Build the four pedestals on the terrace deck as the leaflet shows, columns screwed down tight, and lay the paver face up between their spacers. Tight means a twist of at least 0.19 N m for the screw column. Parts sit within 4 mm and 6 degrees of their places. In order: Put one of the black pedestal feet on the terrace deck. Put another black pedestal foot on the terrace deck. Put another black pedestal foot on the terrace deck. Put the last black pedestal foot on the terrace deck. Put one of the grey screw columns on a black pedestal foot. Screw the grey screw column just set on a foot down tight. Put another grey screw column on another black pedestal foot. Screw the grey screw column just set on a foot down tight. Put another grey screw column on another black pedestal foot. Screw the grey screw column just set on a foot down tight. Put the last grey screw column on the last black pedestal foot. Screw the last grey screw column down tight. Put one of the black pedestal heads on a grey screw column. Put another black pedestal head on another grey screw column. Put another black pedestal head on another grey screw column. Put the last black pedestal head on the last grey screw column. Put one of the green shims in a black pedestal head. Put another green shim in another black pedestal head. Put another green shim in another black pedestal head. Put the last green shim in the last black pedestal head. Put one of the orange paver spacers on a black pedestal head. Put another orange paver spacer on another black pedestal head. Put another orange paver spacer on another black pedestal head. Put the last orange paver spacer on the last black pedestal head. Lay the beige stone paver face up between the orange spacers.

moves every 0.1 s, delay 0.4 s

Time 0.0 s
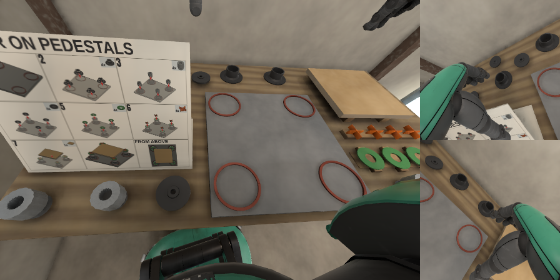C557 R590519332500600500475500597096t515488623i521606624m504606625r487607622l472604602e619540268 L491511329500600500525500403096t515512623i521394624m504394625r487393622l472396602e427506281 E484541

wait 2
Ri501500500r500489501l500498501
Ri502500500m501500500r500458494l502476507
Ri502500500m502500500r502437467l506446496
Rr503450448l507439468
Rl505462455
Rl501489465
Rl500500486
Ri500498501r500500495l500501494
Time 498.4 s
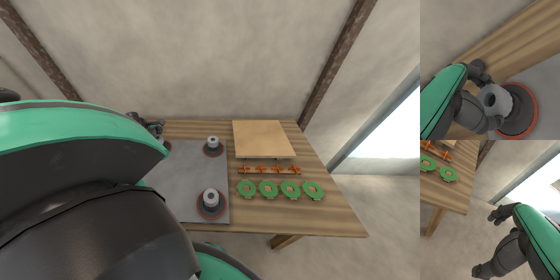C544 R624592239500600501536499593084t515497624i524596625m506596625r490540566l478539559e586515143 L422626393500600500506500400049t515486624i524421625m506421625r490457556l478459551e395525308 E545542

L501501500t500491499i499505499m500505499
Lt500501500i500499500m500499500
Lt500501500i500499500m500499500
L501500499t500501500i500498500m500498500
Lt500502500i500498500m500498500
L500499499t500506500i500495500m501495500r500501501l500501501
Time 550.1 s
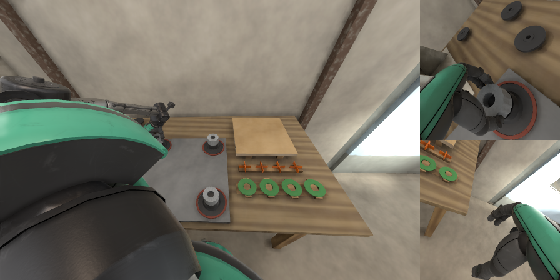C545 R623588238500600501536499593084t515497624i524596625m506596625r490540566l478539559e585512142 L422624392500600501592500462050t515486624i524421625m505421625r490458556l478458551e405531322 E545542

L500503499500519500500e491498488
L500503500500519500500
L500503500500519500500
L500503500500519500500
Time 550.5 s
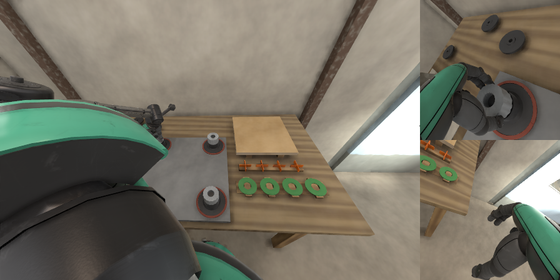C545 R623587238500600501536499593084t515497624i524596625m506596625r490540566l478539559e584511142 L421623392500600500578500438050t515486624i524421625m505421625r490458556l478458551e400529317 E545542

L500503500499519500500
L500503500500519500500
L499503500500519500500
L499503500500520500500
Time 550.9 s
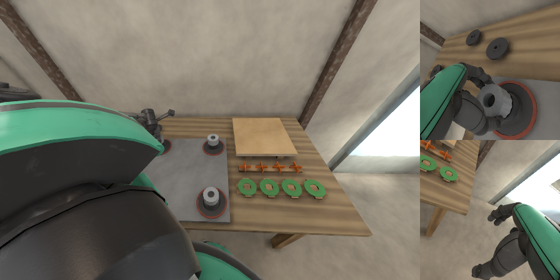C544 R623589239500600501536499593084t515497624i524596625m506596625r490540566l478539559e585513142 L422625393500600500559501419050t514486624i524421625m505421625r490458556l478458551e398529313 E545542

L499503500500519500500
L499503500500517499500e497498495
L499503500500515500500
L500503500500511500500
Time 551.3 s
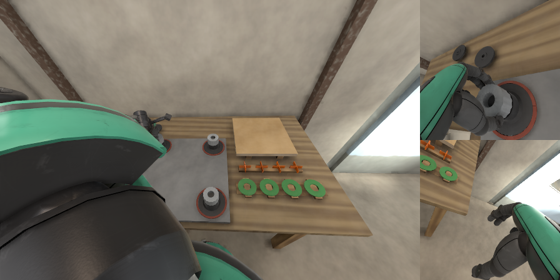C544 R623589239500600501536499593084t515497624i524596625m506596625r490540566l478539559e585513142 L422625393500600500534500406050t514486624i524421625m505421625r490458556l478458551e396527309 E545542

L500503500500508500500
hold
hold
hold
